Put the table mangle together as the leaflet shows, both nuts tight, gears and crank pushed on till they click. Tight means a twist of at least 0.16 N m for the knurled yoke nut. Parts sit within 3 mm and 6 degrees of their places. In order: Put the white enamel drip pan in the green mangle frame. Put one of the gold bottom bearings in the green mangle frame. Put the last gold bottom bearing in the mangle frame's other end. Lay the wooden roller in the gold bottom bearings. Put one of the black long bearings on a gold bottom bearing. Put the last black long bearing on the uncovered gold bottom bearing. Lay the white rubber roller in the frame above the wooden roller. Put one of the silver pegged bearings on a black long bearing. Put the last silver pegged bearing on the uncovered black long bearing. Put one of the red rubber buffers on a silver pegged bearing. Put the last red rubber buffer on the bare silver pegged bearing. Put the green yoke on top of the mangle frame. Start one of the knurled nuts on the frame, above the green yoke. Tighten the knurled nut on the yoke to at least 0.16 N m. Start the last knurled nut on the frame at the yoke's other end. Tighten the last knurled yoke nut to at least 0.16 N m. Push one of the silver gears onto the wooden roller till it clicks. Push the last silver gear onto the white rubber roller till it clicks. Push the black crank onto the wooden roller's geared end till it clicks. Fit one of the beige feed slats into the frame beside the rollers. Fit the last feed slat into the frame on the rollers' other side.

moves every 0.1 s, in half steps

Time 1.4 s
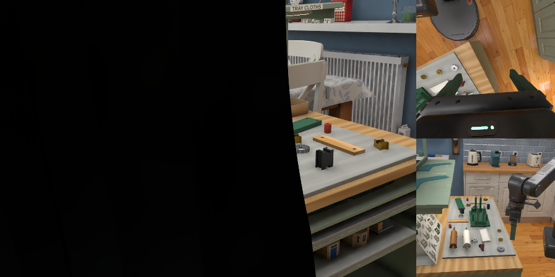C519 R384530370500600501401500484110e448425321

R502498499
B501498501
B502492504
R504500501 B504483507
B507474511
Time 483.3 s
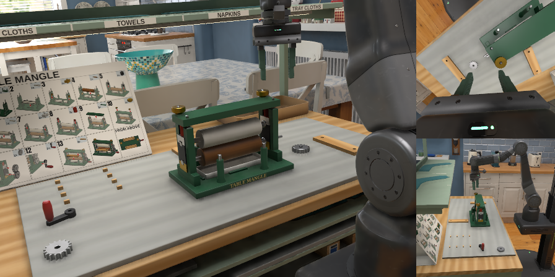C519 R546543491500600493400500497058e558453408

R565522532480478499503
R552542521477480496500
R541560513475480494500
R529570504475482494500
R522576503472484493504
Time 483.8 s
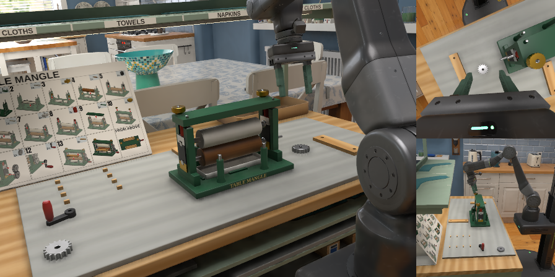C519 R558557496507595471402500479065e558462427

R519580500472484493500
R518580498475486494500
R516572496481488494500
R512564498486492497500
R506556500493496498500
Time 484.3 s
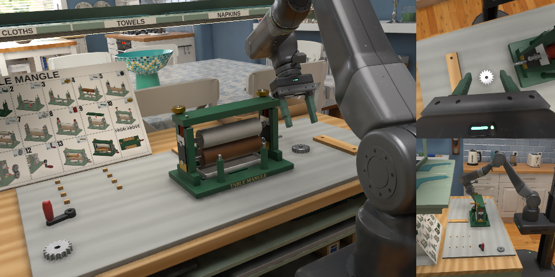C519 R562577496515587454405499468065e554475444

R503548501497498499500
R499540498
R499534496
R501524496
R501514497
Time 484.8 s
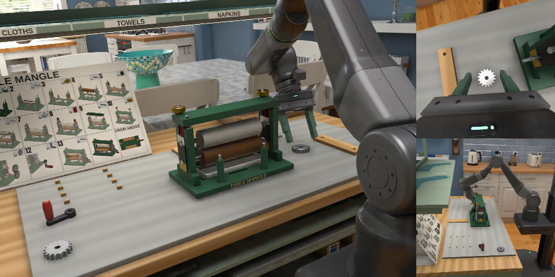C519 R562586496516587453405500468065e553481449

hold
hold
hold
R499500496500500500503
R497504497
R497508499500500500496
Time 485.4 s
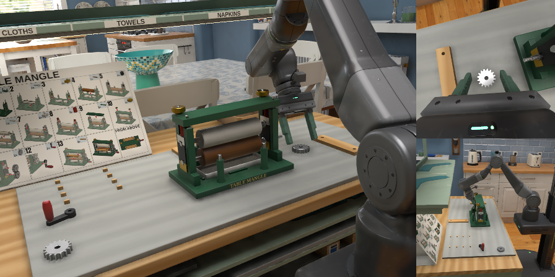C519 R562588496516587453405500468066e553481449

R497510499
R497510499
R497510497500500500495
R499510498
R499510498
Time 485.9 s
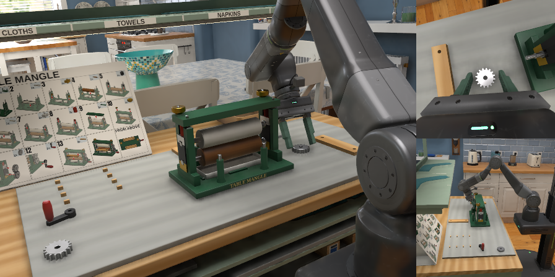C519 R562591496516587453405499468060e552483451

R500508500
R500506500
R502504499
R501504497
R501504497
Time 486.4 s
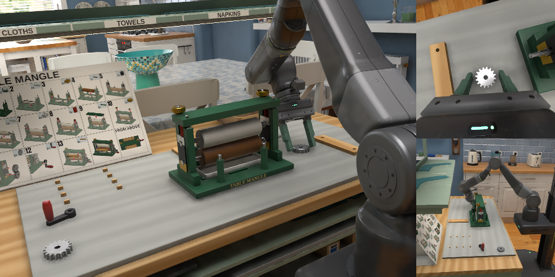C519 R562593496515587453405499468060e552484452

R499502498
R499500498
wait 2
R499498498500500500460
R499498498500500500460
R499500498500500500460
R499500498500500500460
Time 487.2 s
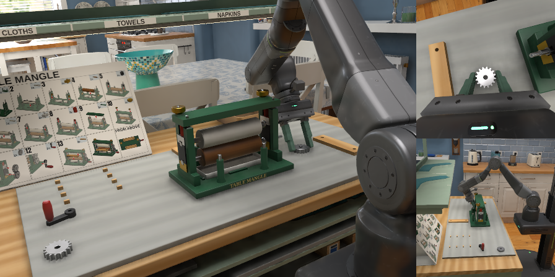C519 R562593496516587453405499468043e552484452

R499498498502500499490
R499498498502500499490
R501500497500500500490
hold
hold
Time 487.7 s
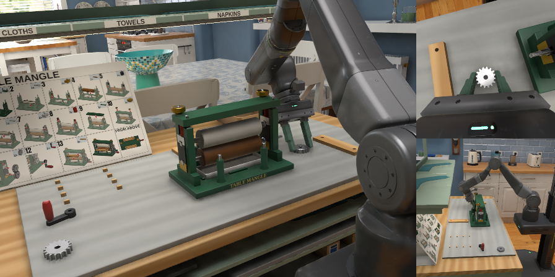C519 R562593496515587453405499468042e552484452

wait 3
R499494498
R499488498
R499476498501498502500
R499470498501496504500
R500468500505494509500
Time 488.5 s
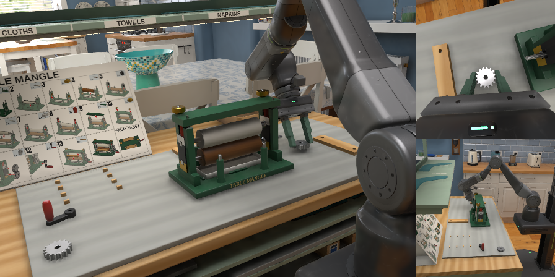C519 R562589496515587454406498466042e553482450

R502470499507490514500
R501476497507484521500
R499482498509480524500
R497486499511478526500
R499486498511478526500
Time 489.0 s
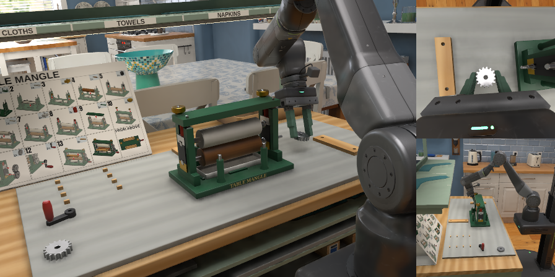C519 R562584496504593462414484452042e557475444

R499484498510478526500
R499484498510478528500
R499484498512478528500
R501486496512478528500
R499484496512478528500
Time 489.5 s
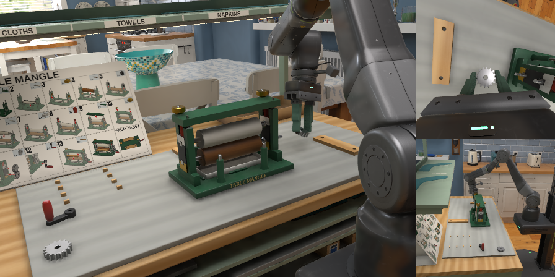C519 R562580496487595471432470433042e562469438

R501484496510478528500
R499484496510478528500
R496486495511478526500
R494490496511478526500
R494494496510478528500
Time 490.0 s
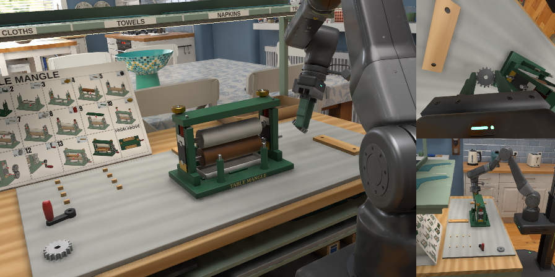C519 R561577495469592476456464418042e567467436

R494498496510478528500
R493502492512478528500
R490502491512478528500
R489502493510478526500
R489502493510476526500
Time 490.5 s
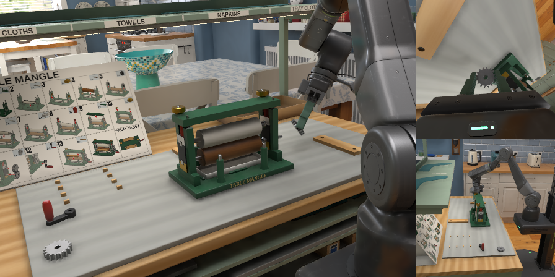C519 R559578494451584476484465408042e572468438

R489504493510478528500
R493502492512478528500
R492502490512478528500
R490500491510478528500
R491500493510478528500
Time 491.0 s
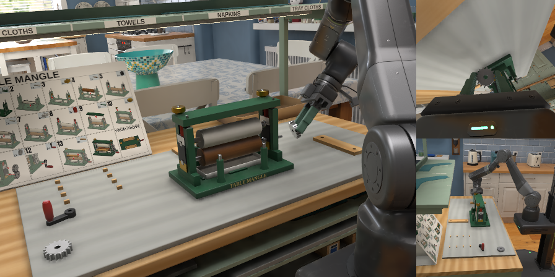C519 R557579493436572472512474404042e576472442

R491502493510478528500
R493500492512478528500
R495502491512478528500
R493500492510478526500
R490502489509480524500
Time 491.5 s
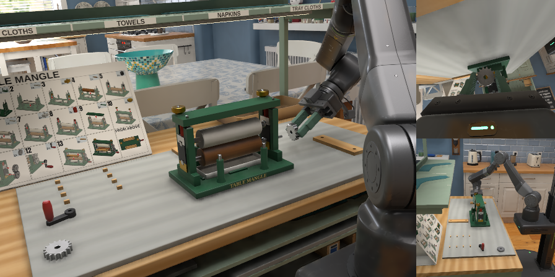C519 R555580491426557464537490408042e579479449

R489500487508482523500
R487498488506488517500
R483498489503492509500
R481498488501496504500
R481500488501498502500
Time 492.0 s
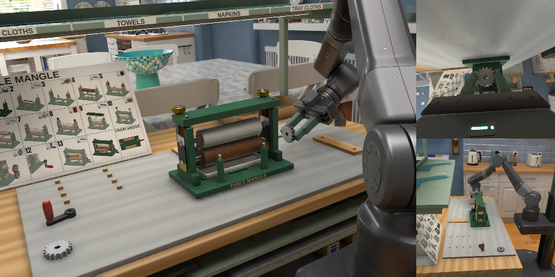C519 R551580489423549459547500412042e578481451

R488498490
R494498494
R497498497
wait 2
R499498496
hold
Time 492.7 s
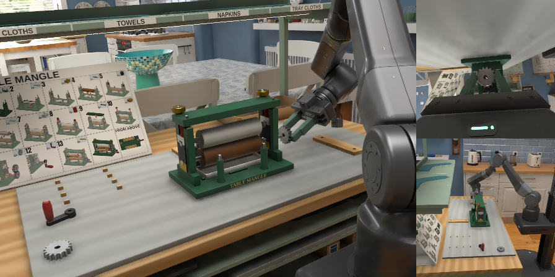C519 R549580487423549458548500412042e577481451

R496498495
R496498495
R498500494
R498500494
hold
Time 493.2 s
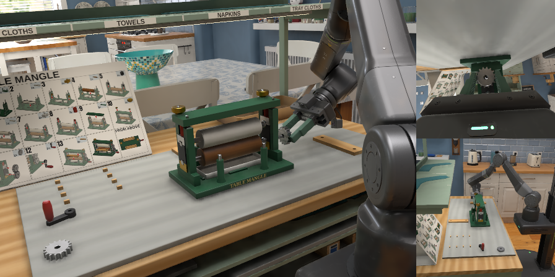C519 R548580487423549458548500412042e577480450

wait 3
R499498496
R496498495
R494498494
R494498494
R494498494
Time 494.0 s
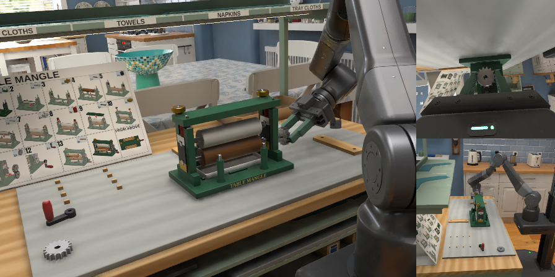C519 R547580486423549459548500412042e577480450

R494498494
R493498492
R493498492
R495498493
R496498495
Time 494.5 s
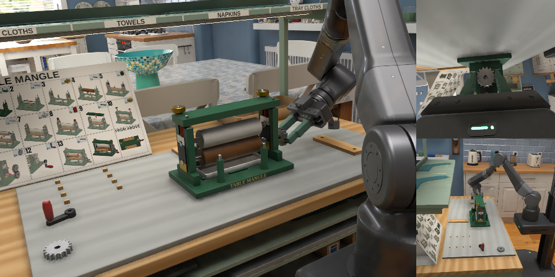C519 R546580485423549459548500412042e576479449

hold
hold
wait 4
R497498499
R495498498
hold
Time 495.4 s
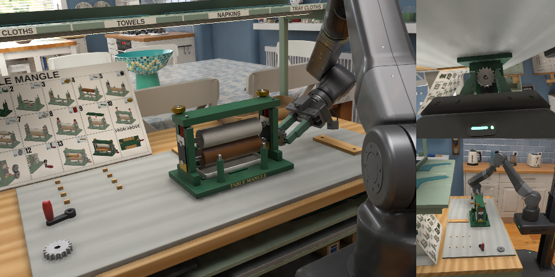C519 R545580484423549458548500412042e575479449

R496498495
R494498494
R494498494
R494498496
R494498496
